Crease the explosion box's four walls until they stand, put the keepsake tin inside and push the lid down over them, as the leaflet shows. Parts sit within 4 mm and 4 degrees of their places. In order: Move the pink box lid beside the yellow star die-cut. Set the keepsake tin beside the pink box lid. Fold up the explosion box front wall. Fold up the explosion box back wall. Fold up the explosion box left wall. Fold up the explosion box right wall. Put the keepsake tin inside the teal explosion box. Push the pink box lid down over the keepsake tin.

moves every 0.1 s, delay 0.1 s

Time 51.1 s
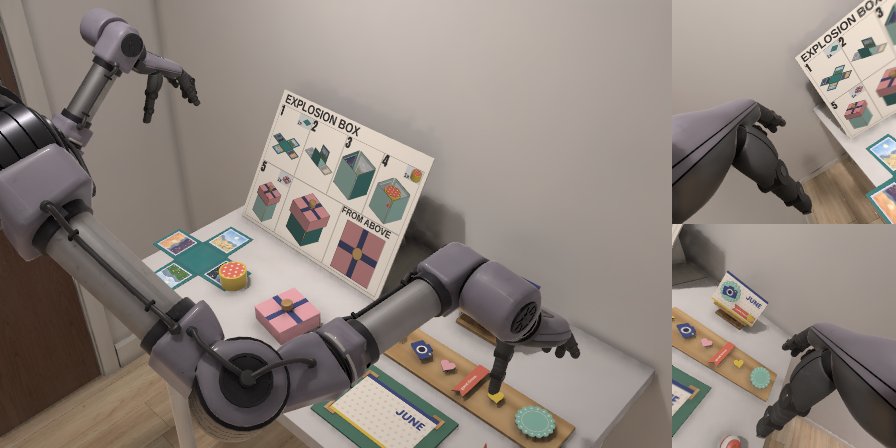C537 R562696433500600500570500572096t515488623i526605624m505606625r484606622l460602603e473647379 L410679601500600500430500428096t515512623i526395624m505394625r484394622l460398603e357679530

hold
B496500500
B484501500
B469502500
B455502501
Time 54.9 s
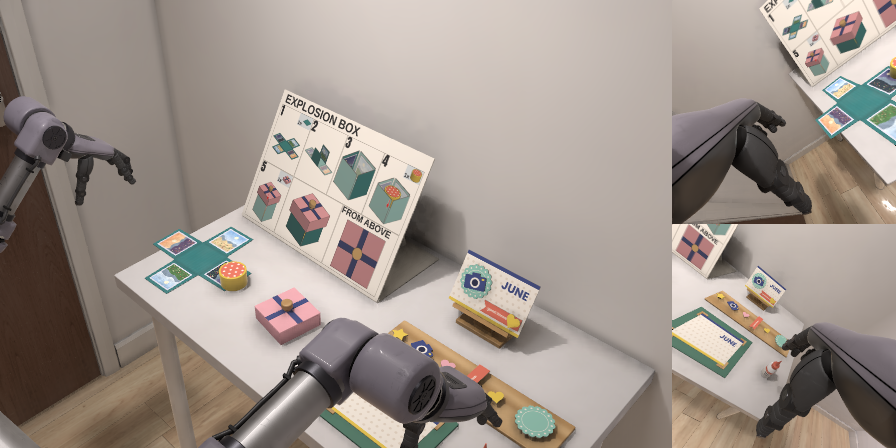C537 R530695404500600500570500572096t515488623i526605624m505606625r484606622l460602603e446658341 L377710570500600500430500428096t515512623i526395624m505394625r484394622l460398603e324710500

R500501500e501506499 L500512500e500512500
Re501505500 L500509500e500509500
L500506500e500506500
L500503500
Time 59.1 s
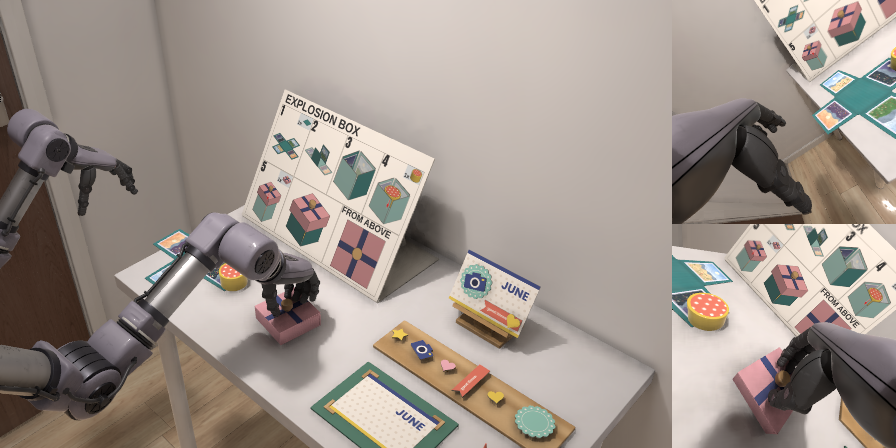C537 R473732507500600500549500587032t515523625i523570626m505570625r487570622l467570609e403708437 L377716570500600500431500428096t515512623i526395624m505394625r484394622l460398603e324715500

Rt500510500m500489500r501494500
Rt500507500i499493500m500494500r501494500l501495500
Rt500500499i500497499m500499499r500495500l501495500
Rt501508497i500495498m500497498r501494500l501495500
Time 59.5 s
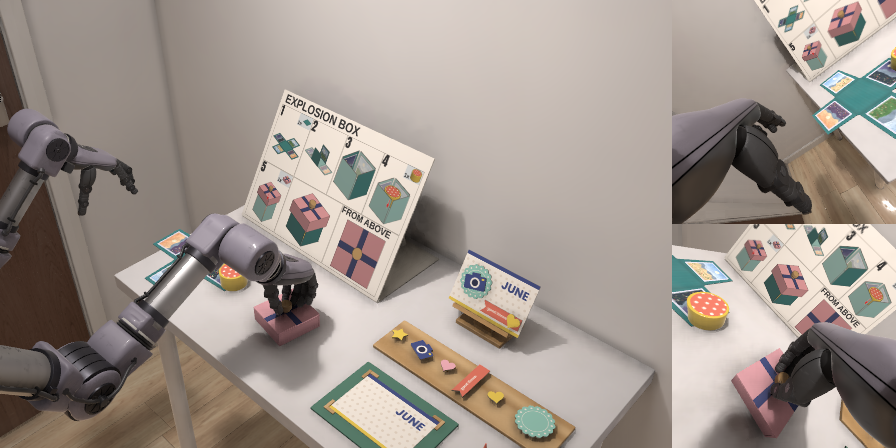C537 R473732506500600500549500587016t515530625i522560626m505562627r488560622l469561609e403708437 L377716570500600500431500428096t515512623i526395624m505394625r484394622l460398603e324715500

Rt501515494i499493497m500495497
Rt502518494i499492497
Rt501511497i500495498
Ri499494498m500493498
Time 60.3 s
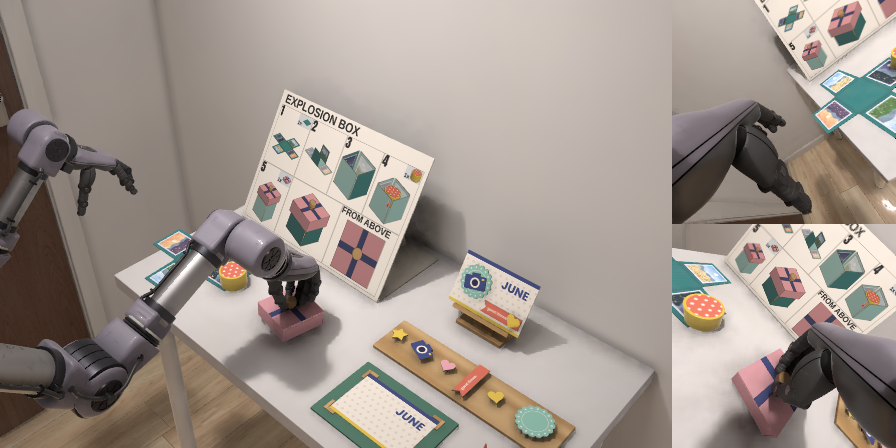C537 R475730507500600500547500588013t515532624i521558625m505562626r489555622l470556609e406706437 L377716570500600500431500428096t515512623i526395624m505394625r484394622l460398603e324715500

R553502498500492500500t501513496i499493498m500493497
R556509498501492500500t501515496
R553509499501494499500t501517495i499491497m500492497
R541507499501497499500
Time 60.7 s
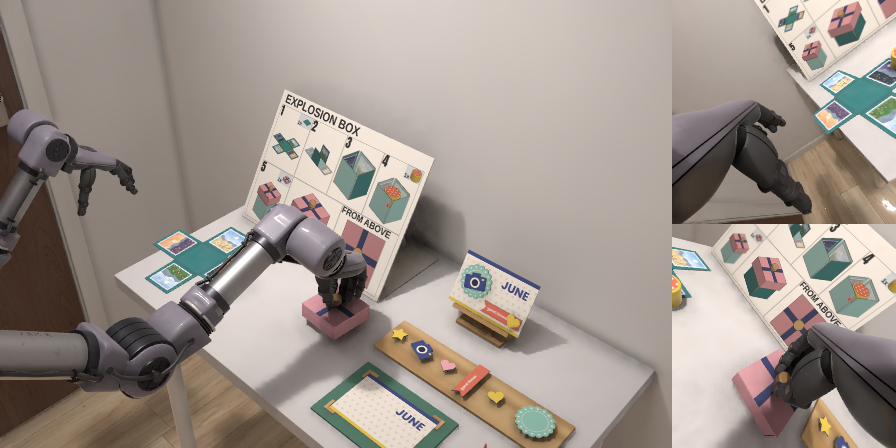C537 R499729506499600500535501594013t515532624i521558625m505562626r489555622l470556609e426695437 L377716570500600500431500428096t515512623i526395624m505394625r484394622l460398603e324715500

R526507499
R513507500t502516494m500491496
R504507500
Rt502515495i499492497
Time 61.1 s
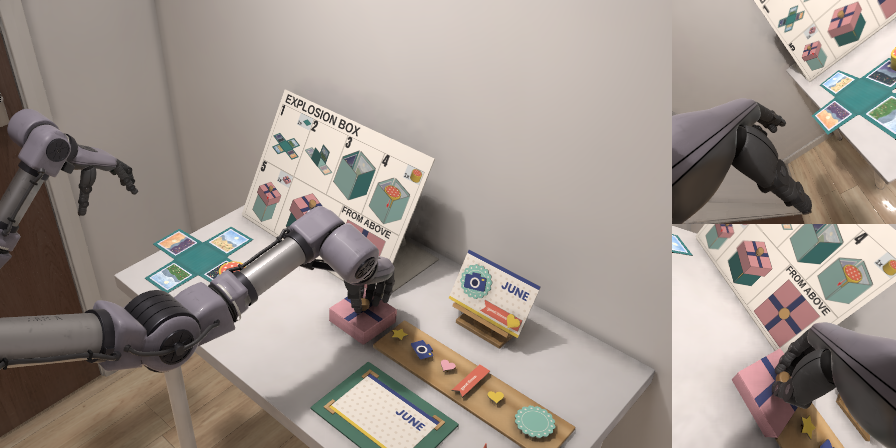C537 R509732506500600500533500594012t515533624i521558625m505562626r489555622l470556609e436683438 L377716570500600500431500428096t515512623i526395624m505394625r484394622l460398603e324715500

Rt501510497i500495498m500493497
Rt501511497
hold
Rt501508498i500497499m500496498
Rt500502500i500499500m500499500
Rt500499500i500501500m500501500
Rr500501500l500501500
Ri500501500m500501500r500502500l500502500
R500500500t500499500i500501500m500501500r500502500
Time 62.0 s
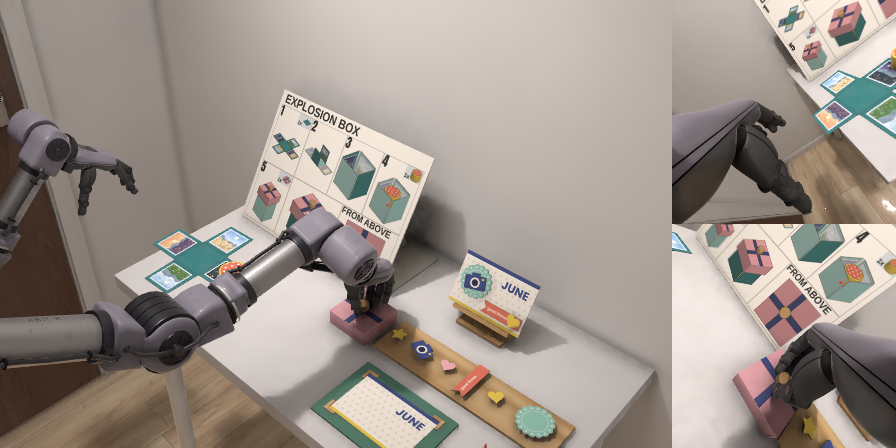C537 R508732506500600500533500594016t515530624i521559625m505563626r488556622l470557609e435684438 L377716570500600500431500428096t515512623i526395624m505394625r484394622l460398603e324715500

Rt500496500i500504500m500504500r500504500l499504500
Rt500492500i501511500m500508499r499508500l499507500
Rt500490500i501513500m500509499r499510499l497512500
Rt500490500i501513501m500510500r499513500l497516500
Rt500490500i501511500m500510500r499516500l497515500
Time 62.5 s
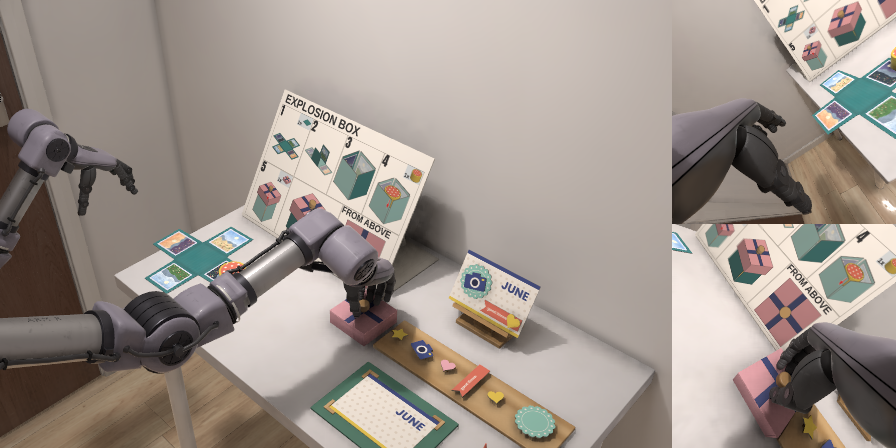C537 R508732506500600500533500594031t515523624i522568625m505571625r488564622l468565609e435684438 L377716570500600500430500428096t515512623i526395624m505394625r484394622l460398603e324715500

Rt500489500i501511500m500510500l497514500
Rt500488500i501511500m500511500r499513500l498512500
Rt500488500i501511500m500511500r499513500
Rt500489500i501511500m500511500r499514500l499506499
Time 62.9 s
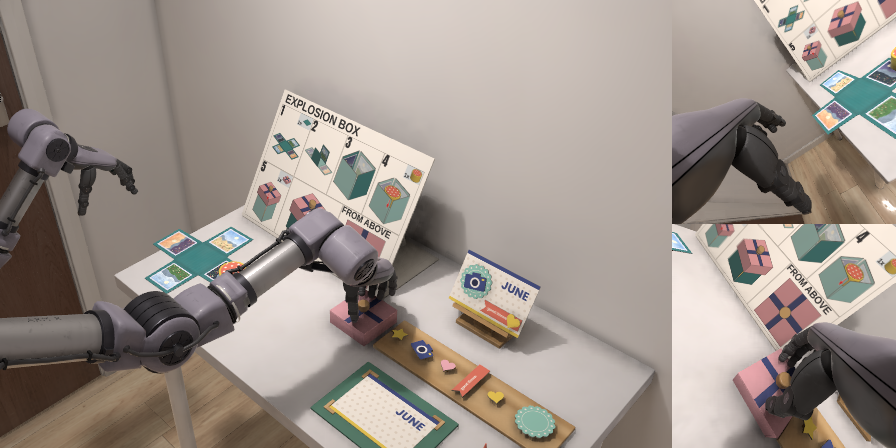C537 R508732506500600500533500594058t515510624i524583625m505583625r486580622l464584610e435684438 L377716570500600500430500428096t515512623i526395624m505394625r484394622l460398603e324715500

Rt500489500i501511500m500510500r499512500l498508497
Rt500493500
Rl499505498
hold
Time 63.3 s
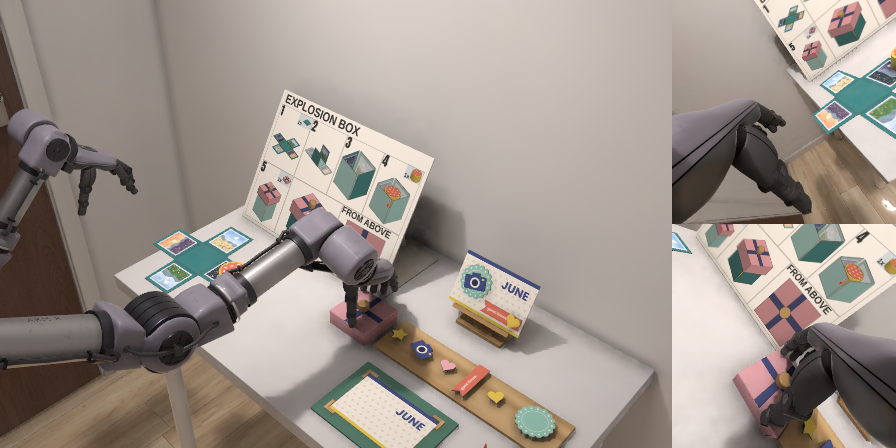C537 R508732506500600500533500594085t515497624i525596625m505596625r485596622l462594607e435684438 L377716570500600500430500428096t515512623i526395624m505394625r484394622l460398603e324715500

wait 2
R500498500
R500493500
R501483500
R496479502500498500500
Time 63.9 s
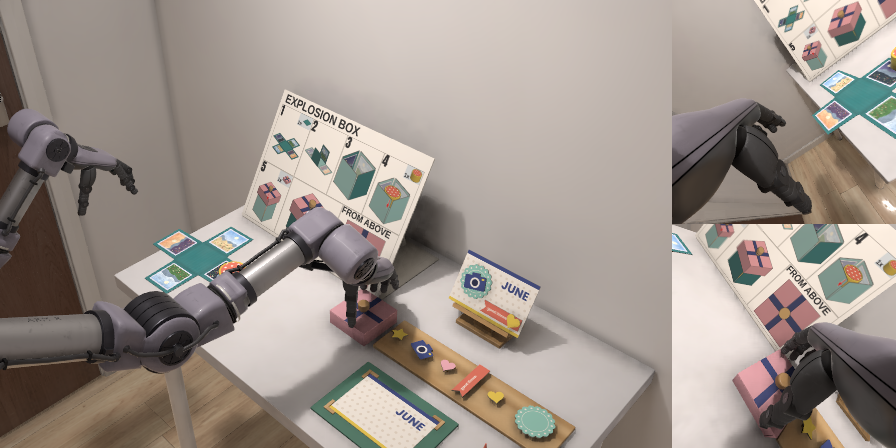C537 R508731506500600500533500594086t515496624i525597625m505597625r485597622l462596606e435684438 L377716570500600500430500428096t515512623i526395624m505394625r484394622l460398603e324715500

R481486509500490500500
R465496515500484500500
R459501517500481500500
R460501517499481501500
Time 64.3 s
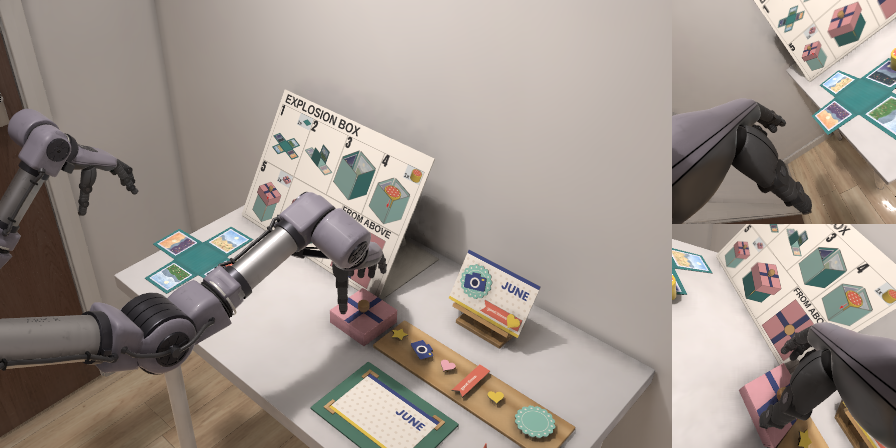C537 R501725509501600500521499598086t515496624i525597625m505597625r485597622l462596606e433686439 L377716570500600500430500428096t515512623i526395624m505394625r484394622l460398603e324715500

R461500517499481501500
R460500518500480501500
R459501517500481500500
R460500517500481500500
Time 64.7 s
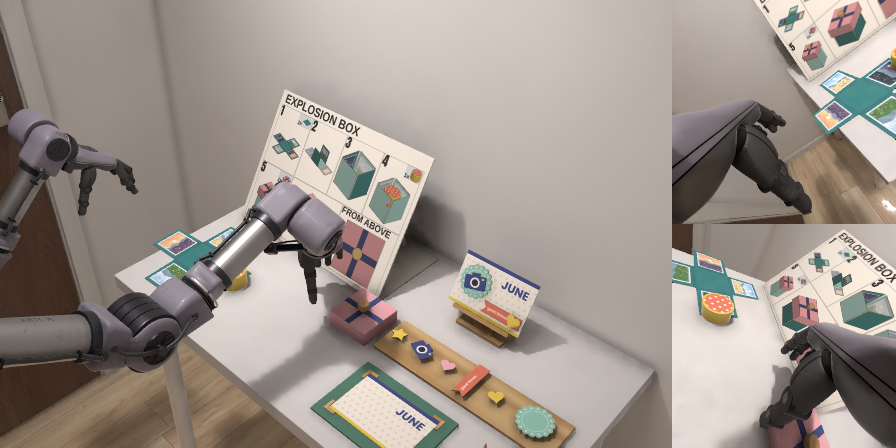C537 R484726516500600500492500600086t515496624i525597625m505597625r485597622l462596606e426688443 L377716570500600500430500428096t515512623i526395624m505394625r484394622l460398603e324715500

R460501518500481501500
R460501518500481501500
R458501518500481500500
R458501517500481500500
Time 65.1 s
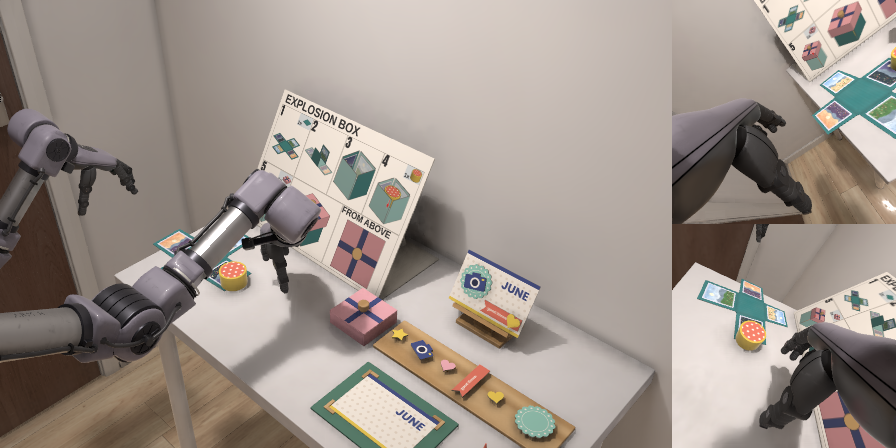C537 R467726524500600500465500594086t515496624i525597625m505597625r485597622l462596606e419688449 L377716570500600500431500428096t515512623i526395624m505394625r484394622l460398603e324715500

R460501517500481501500
R462503517499480501500
R469511514499481500500
R476516510500484500500
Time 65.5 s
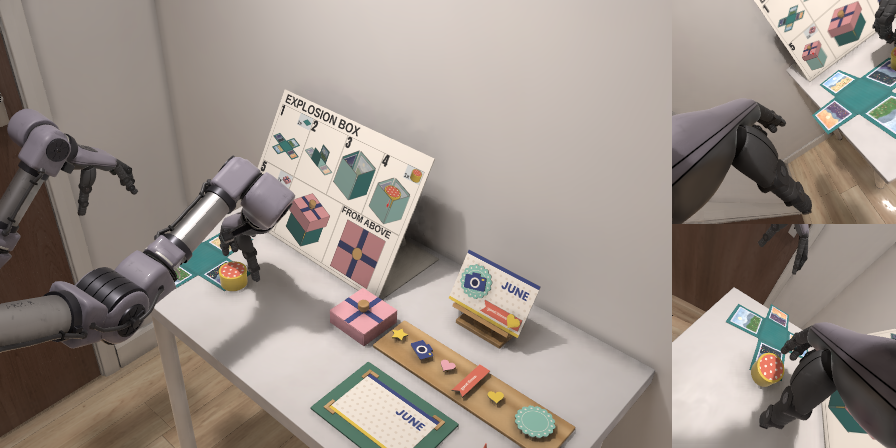C537 R451726530500600500443500582086t515496624i525597625m505597625r485597622l462596606e413685455 L377716570500600500431500428096t515512623i526395624m505394625r484394622l460398603e324715500

R487512505500491500500
hold
hold
hold
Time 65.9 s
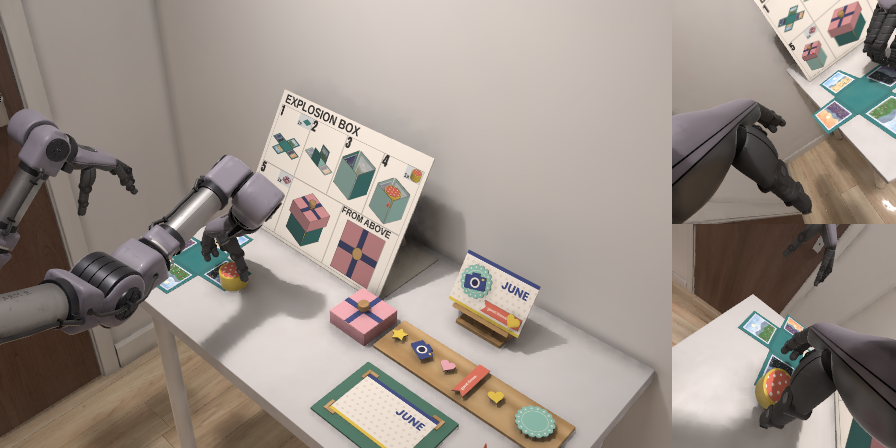C537 R443731534501600500428501570086t515496624i525597625m505597625r485597622l462596606e412681458 L377716570500600500430500428096t515512623i526395624m505394625r484394622l460398603e324715500

hold
hold
R501500500
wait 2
R503500502
R505500503
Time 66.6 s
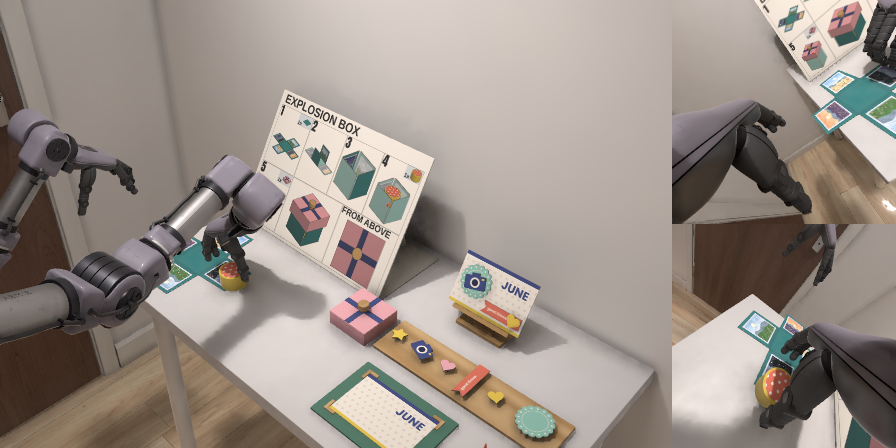C537 R443731534501600500429501570086t515496624i525597625m505597625r485597622l462596606e412681458 L377716570500600500431500428096t515512623i526395624m505394625r484394622l460398603e324715500

hold
hold
hold
hold
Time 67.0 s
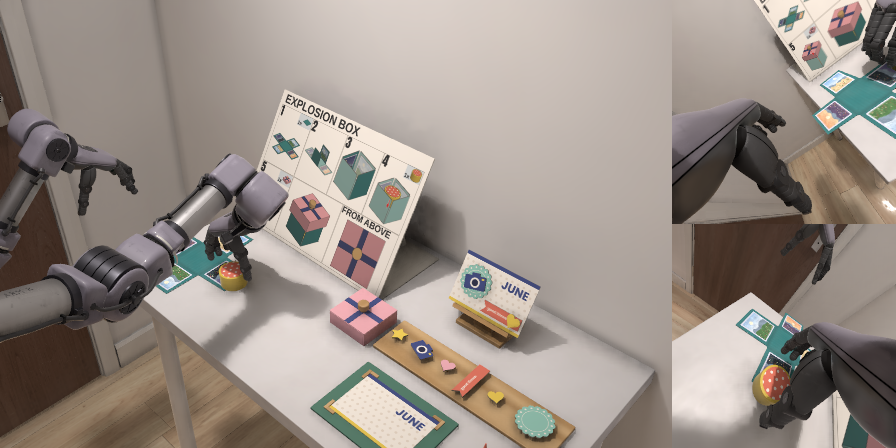C537 R444731534501600500429501570086t515496624i525597625m505597625r485597622l462596606e413679459 L377716570500600500431500428096t515512623i526395624m505394625r484394622l460398603e324715500

R501508499501500501500t500502500i500498500m500498500r500499500l500501499
R501515497t500505500i499495500m500495500r500495500l500499501
R501515497t500508500i499492500m500491500r501492500l501496502
R500509499t500510500i499490500m500490500r501490500l502493503
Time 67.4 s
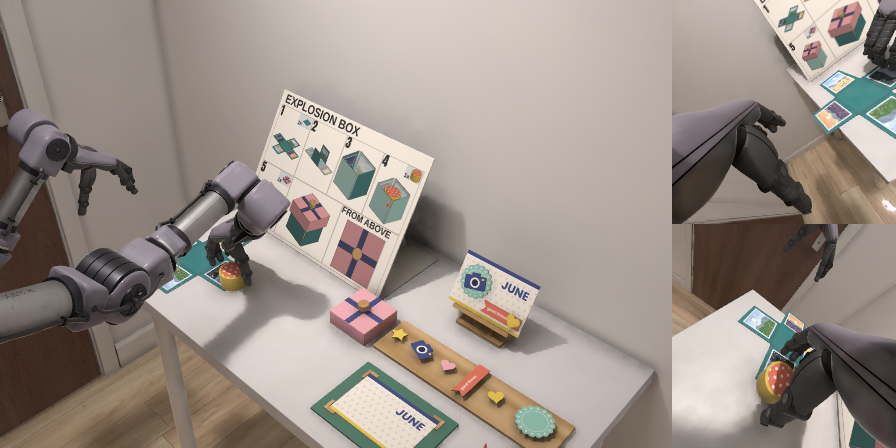C537 R445735534500600501429499570079t515499624i525594625m505594625r485594622l462596606e414680458 L377716570500600500430500428096t515512623i526395624m505394625r484394622l460398603e324715500

Rt500511500i499489500m500489500r501490500
R500501500t500511500i499489500m500489500r501489500l501493501
Rt500511500i499489500m500489500r501489500l502492501
Rt500510500i500495500m500495500r500495500l502491500
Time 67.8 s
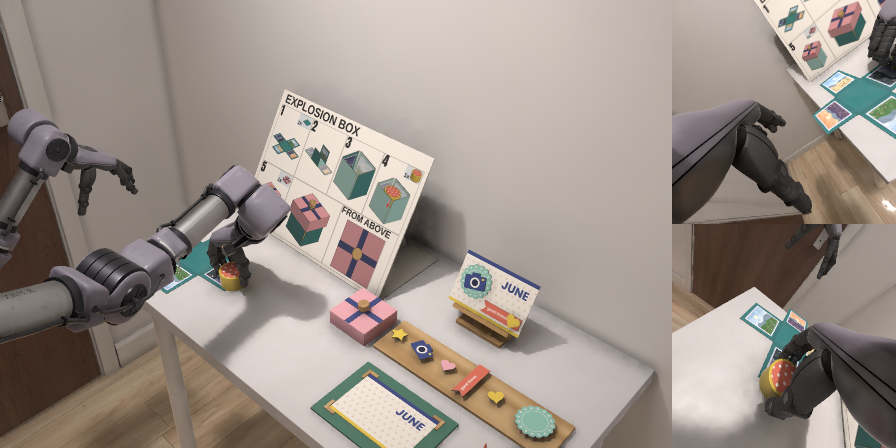C537 R445737534500600501429499570053t515512624i523580625m505580625r486581622l464586609e414680458 L377716570500600500430500428096t515512623i526395624m505394625r484394622l460398603e324715500

Rt500498500i500495500m500501500r500495500l502490500
Rt501505499i500497499m500498499r500496500l502491500
Rt501513498i499493499m500495499
Rt502522497i499491499m500494499
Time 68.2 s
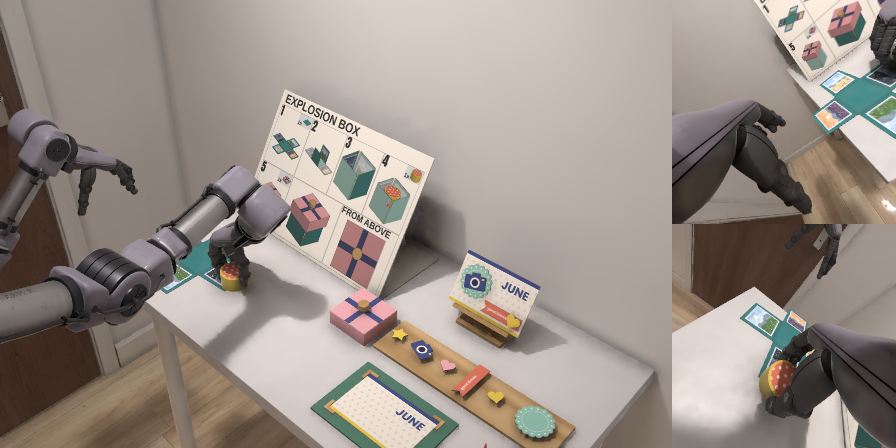C537 R445737534500600501429499570050t515513624i523577625m505579625r487574622l466574610e414680458 L377716570500600500430500428096t515512623i526395624m505394625r484394622l460398603e324715500

R502498499t501520497i499491499m500494499
R510488494500506500500t501520497i499488498m500491498r500497500l500498500
R520479487500512500500i499487498m500490498
R531486478500514500500
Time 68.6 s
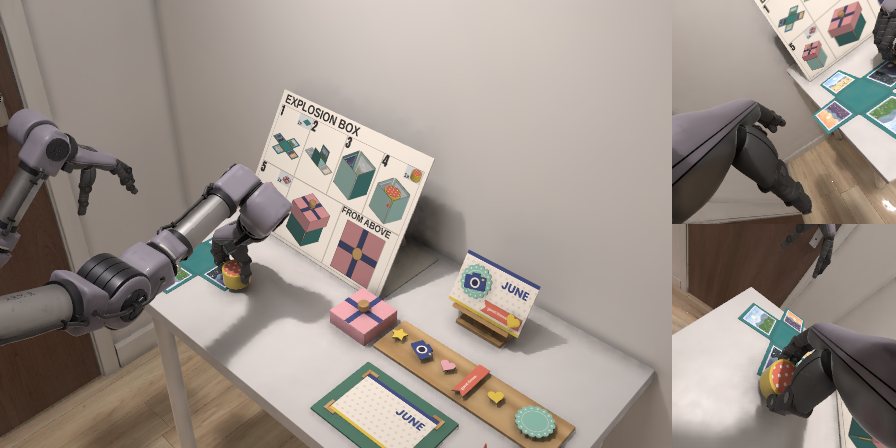C537 R446735533500600501431499572048t515515624i523577626m505579626r487572622l467573610e414681457 L377716571500600500430500428096t515512623i526395624m505394625r484394622l460398603e324715500

R538499473499514500500r500497499
R542506471499515500500
R543506472500515500500
R542508472500515500500
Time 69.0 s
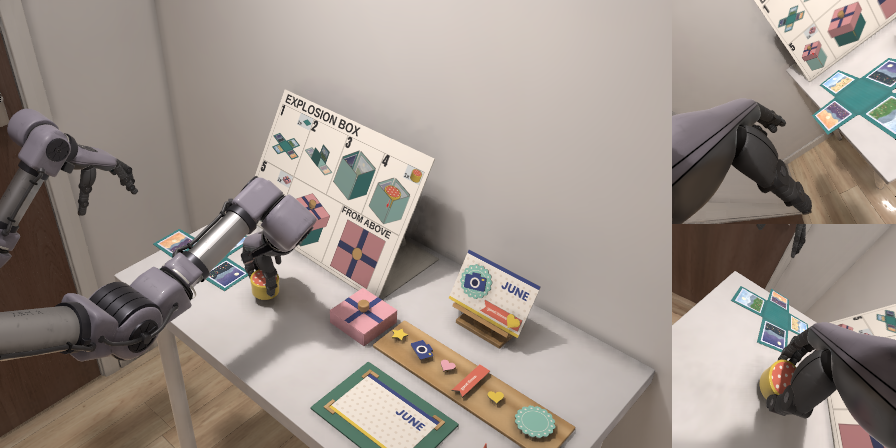C537 R464733521500600500450500587047t514515624i523576625m505578625r487570622l467571610e419688449 L377716570500600500430500428096t515512623i526395624m505394625r484394622l460398603e324715500

R541508473500514500500
R533507477500509500500
R524505483
R513505491
